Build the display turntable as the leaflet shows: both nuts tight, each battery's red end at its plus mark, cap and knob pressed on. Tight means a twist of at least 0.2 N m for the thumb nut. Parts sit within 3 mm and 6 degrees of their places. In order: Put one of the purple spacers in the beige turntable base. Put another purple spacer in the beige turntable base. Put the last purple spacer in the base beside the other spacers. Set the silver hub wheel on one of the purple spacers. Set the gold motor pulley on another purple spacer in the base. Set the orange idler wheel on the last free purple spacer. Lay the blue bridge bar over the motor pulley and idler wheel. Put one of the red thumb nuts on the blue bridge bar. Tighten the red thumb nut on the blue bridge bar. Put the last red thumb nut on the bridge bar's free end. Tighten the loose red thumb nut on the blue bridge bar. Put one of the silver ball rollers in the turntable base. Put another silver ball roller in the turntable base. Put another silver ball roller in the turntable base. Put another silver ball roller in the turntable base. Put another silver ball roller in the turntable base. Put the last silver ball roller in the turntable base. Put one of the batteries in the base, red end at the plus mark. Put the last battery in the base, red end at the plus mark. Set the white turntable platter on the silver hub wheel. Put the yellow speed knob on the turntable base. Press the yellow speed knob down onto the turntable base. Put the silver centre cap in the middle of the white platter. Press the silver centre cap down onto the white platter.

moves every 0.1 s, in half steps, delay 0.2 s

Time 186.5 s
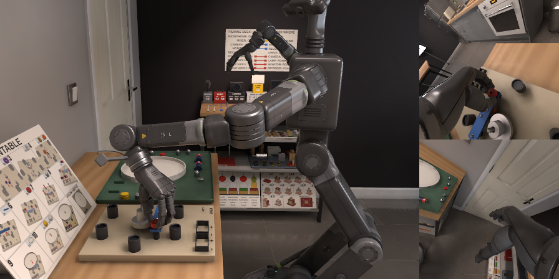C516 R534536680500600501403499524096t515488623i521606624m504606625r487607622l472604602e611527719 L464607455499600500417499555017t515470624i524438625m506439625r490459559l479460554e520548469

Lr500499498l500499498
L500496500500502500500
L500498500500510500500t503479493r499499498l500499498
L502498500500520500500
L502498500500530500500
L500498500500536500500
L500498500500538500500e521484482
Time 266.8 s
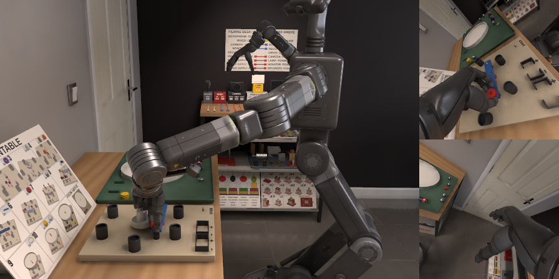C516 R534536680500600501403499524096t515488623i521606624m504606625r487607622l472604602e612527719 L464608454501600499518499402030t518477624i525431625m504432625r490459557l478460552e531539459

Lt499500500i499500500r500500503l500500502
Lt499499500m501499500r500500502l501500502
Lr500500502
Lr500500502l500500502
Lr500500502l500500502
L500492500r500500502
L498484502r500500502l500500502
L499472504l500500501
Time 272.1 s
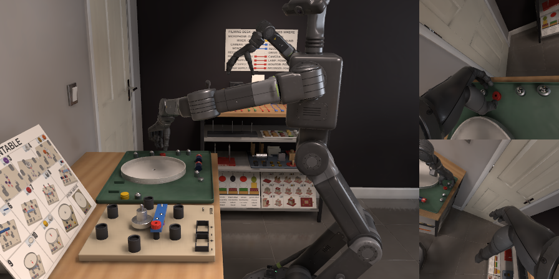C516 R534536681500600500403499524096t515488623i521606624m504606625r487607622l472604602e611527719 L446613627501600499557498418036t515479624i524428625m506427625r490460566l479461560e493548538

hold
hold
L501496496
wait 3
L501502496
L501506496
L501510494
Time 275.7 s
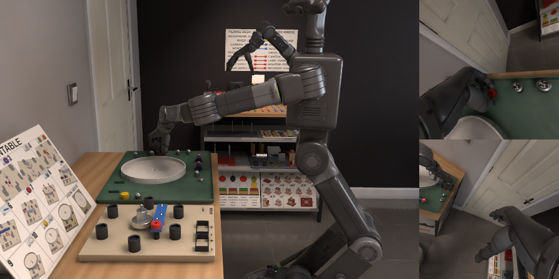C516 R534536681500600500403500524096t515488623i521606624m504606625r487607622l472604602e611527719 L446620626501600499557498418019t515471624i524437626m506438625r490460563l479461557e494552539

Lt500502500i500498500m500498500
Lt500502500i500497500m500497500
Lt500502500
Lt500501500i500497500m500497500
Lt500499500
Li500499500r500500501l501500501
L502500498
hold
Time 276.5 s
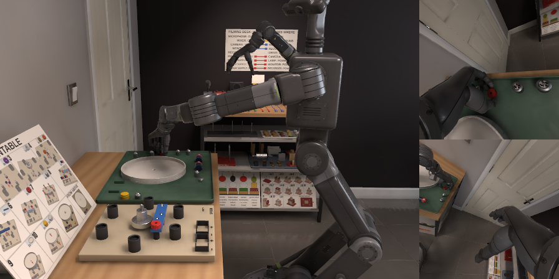C516 R534536681500600500403500524096t515488623i521606624m504606625r487607622l472604602e611527719 L446620626501600499557498418026t515474625i524433625m506432625r490460566l479461560e494552539

L502500498
L502502498
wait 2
Lt500494500i500505500m501505500
hold
Li500506500m500505500
Lt501498500m500500499
Lt501490497i499504498m500504498r500500499l500500499
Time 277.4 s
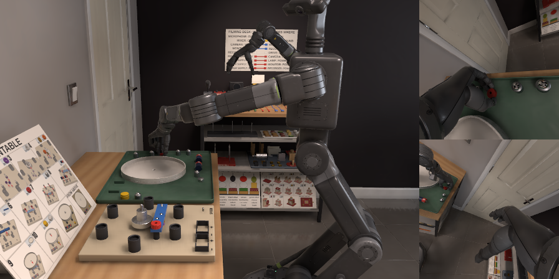C516 R534536681500600500403499524096t515488623i521606624m504606625r487607622l472604602e611527719 L446620626501600499557498418020t514472625i524437626m507436626r490460566l479461560e494552539

Lt502482494i499506497m500507497r500500497l500500497
Lt503477492i498509497m499510497
Lt502479493r500500497l501500497
Li498511497m499510496r500500497
Lr500500497l501499498
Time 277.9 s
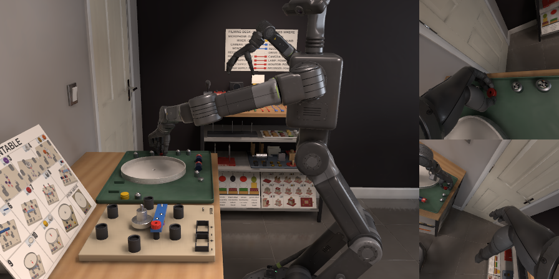C516 R534536681500600500403499524096t515488623i521606624m504606625r487607622l472604602e611527719 L446620626501600499557498418017t515469624i524437625m506437625r490460563l479461557e494552539

Lr500500497l500500498
L500500498
L499494496r500499497l500500498e498490500
L499486496
L501474494
L502464489500496500500r499499498l500499499
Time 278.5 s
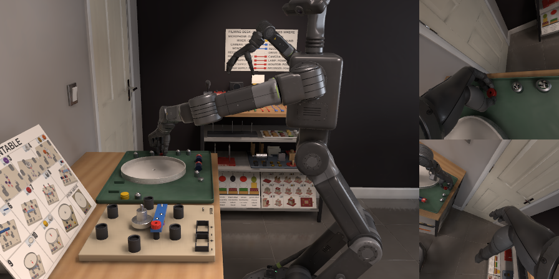C516 R534536681500600500403499524096t515488623i521606624m504606625r487607622l472604602e611527719 L446620626501600499557498418017t515469624i524437625m506437625r490460558l479460553e494551539

L503460473500490500500
L508464454500482500500
L509470429500474500500t501480493r500498499l500499499
L511476417500470500500
L509480409500468500500e503482418
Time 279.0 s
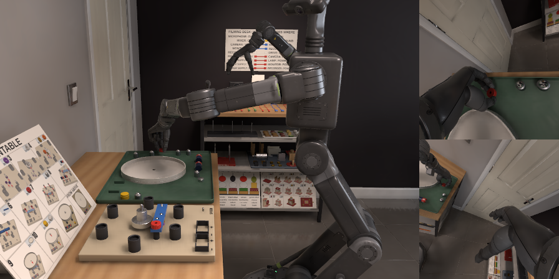C516 R534537681500600500403500524096t515488623i521606624m504606625r487607622l472604602e611527719 L447612619501600499564499423017t515469624i524437625m506437625r490458556l478459552e492546528

L509478409500468500500
L511478408500466498500
L511476408500466498500
L511476408500466498500e519484429
L513474408500468500500
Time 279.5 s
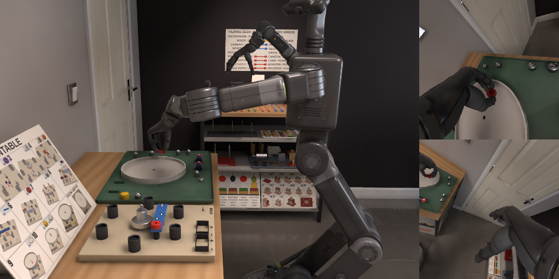C516 R534536681500600500403499524096t515488623i521606624m504606625r487607622l472604602e611527719 L450606596501600500584499446017t514469624i524437625m506437625r490457556l478458551e495543507

L513472406500468500500
L511476406500466498500
L510482411500464498500
L509488417498464498500e524488453
L510496425498464500500
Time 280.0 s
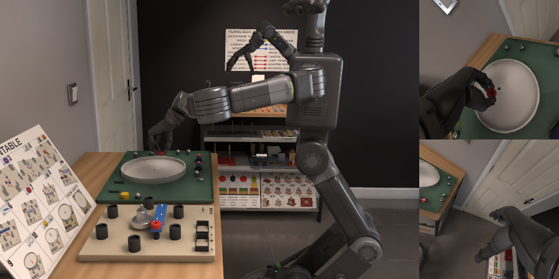C516 R534536681500600500403500524096t515488623i521606624m504606625r487607622l472604602e612527719 L453600573501600501596499473017t514469624i524437625m506437625r490457556l478458551e502540489

L510498431498462500500
L508498433500462498500
L508496433500462498500t501481494
L508496433500462500500
L508496433500462500500e518492476
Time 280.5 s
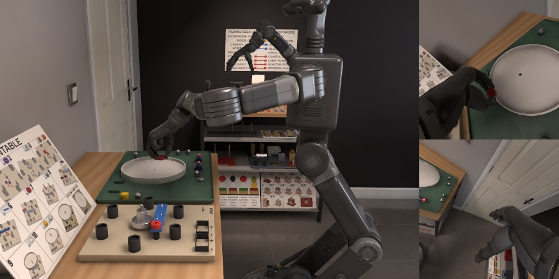C516 R534536681500600500403499524096t515488623i521606624m504606625r487607622l472604602e611527719 L455599554501600501600499507017t514469624i524437625m506437625r490457556l478458551e507539480

L508496431500462500500
L507496429498462498500
L507498429498462498500
L505498430500460500500
L508498433500462500500
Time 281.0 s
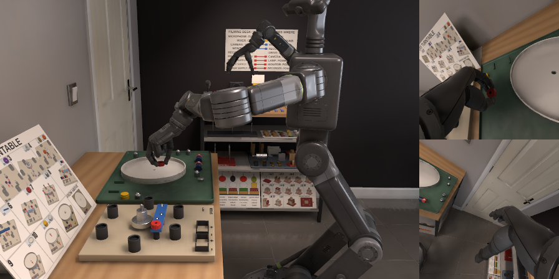C516 R534536680500600500403499524096t515488623i521606624m504606625r487607622l472604602e611527719 L457598536501600501592499540017t514469624i524438625m506437625r490457556l478458551e513538474

L510500433500462498500
L510500435498462498500
L508498435498462500500e517492485
Re500500500 L508498435500462500500
L508498433500460500500e517492485
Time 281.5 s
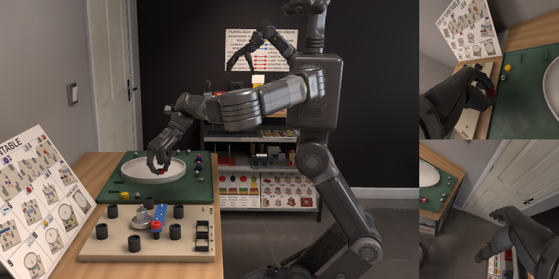C516 R534536680499600500403499524096t515488623i521606624m504606625r487607622l472604602e612527719 L459598519501600501572499569017t514469624i524438625m506437625r490457556l478458551e518537469

Re494508501 L507502442500462498500
L504496455500462500500
L504500467500462500500
L503498475498462500500
L504500479498462500500
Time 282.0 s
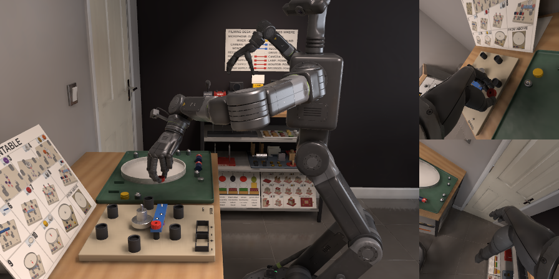C516 R534536680500600500403499524096t515488623i521606624m504606625r487607622l472604602e611527719 L461598505500600502544498590017t514469624i524438625m506437625r490457556l478458551e521537466

L505500481500462500500e488498510
L505500481500462498500
L504500479500462498500
L504500479500462500500
L502500479500462500500
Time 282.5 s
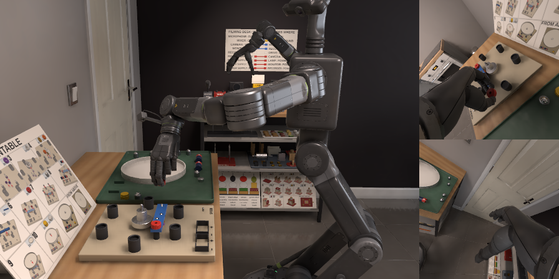C516 R534536680500600500403499524096t515488623i521606624m504606625r487607622l472604602e611527719 L462598499500600501511499599017t514469624i524438625m506437625r490457556l478458551e518538468

L502500479500462500500
L505500481500462500500
L505500481500462500500
L504500479498462500500
L504500477500462500500e495494505
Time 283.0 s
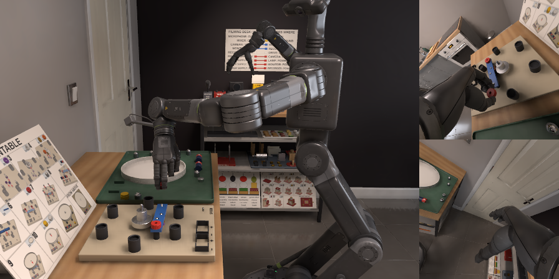C516 R534536680500600500403499524096t515488623i521606624m504606625r487607622l472604602e611527719 L463599494499600501476498597017t514469624i524438625m506437625r490457556l478458551e516539470

L504500477500462500500
L504498477500462500500e494484503
L506500479500462500500
L504500479500464500500e496488503
Re496502501 L503506481500466500500
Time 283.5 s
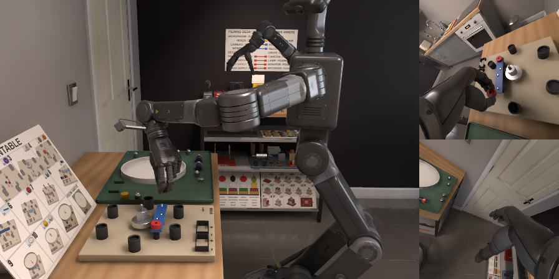C516 R534536680500600500403499524096t515488623i521606624m504606625r487607622l472604602e612527719 L464599488499600501445499583017t514469624i524438625m506437625r490457556l478458551e515537471

L499510486500468500500e493500507
Re494506501 L501516492500472498500
L499514496500476500500i498511496m501509496
L502518498500478500500
L500510498500482500500
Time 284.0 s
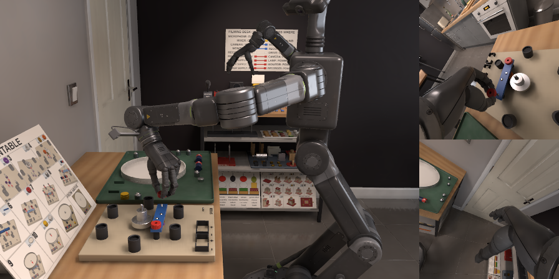C516 R534536680500600500403499524096t515488623i521606624m504606625r487607622l472604602e611527719 L464602484499600500423499564017t514469624i524438625m506437625r490457556l478458551e514538473

L500508498500488500500
hold
hold
hold
hold
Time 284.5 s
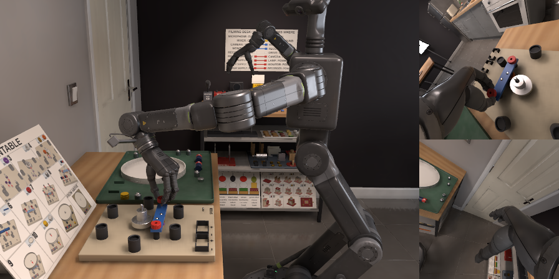C516 R534536680500600500403499524096t515488623i521606624m504606625r487607622l472604602e611527719 L464604484499600500416499555017t513470624i524438625m507437625r490457556l478458551e513539473

hold
L500500502
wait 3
L500500500
L500502500t503480494
L500504500
L500506500
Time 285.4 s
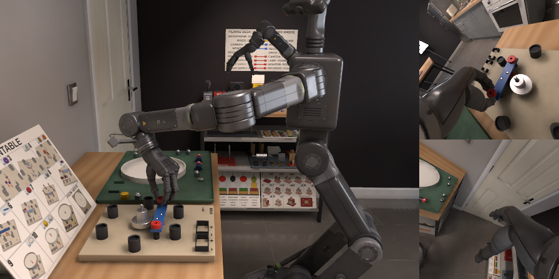C516 R534536680500600500403499524096t515488623i521606624m504606625r487607622l472604602e611527719 L464605484499600500417499555017t513470624i524438625m507437625r490457556l478458551e513540474

L500506500
L500506500
L500506500
L500504500
L500502502
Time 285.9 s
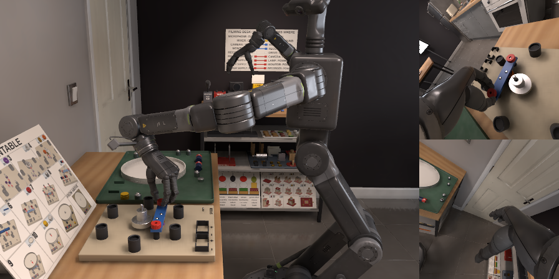C516 R534536680500600500403499524096t515488623i521606624m504606625r487607622l472604602e611527719 L464607484499600500416499555017t514470624i524438625m507437625r490457556l478458551e513540474

L500504502
hold
hold
Lt504480494m499509497
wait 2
L500502502500508500500
L500502502500516500500
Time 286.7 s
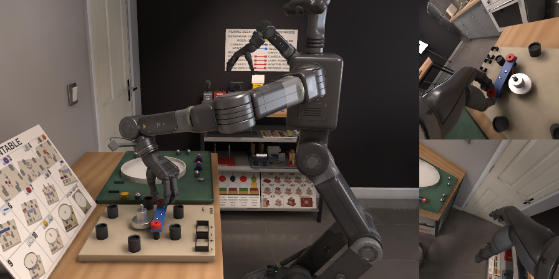C516 R534536680500600500403499524096t515488623i521606624m504606625r487607622l472604602e611527719 L464607484499600500417499555017t515470625i524438625m507437625r490457556l478458551e513541474

L498502500500528500500
L498502500500536500500e506488491
L500502500500540500500
L500504500500540500500
L498504500500540500500t500480493
